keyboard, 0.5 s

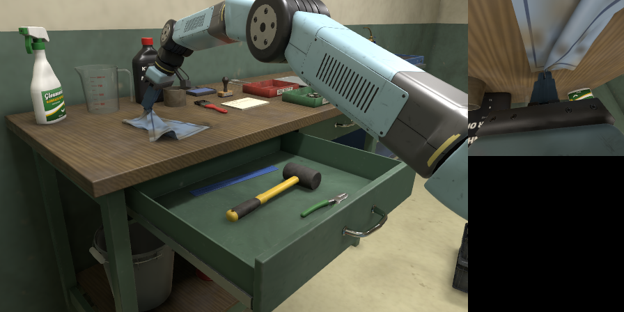R -261 254 1052, -49 86 14, -35 -4 -94, 2. Camera 457, 0 37 93, 100 -1 0

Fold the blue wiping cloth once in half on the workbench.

> a14 f23 w19 i2 q2 j6 x2
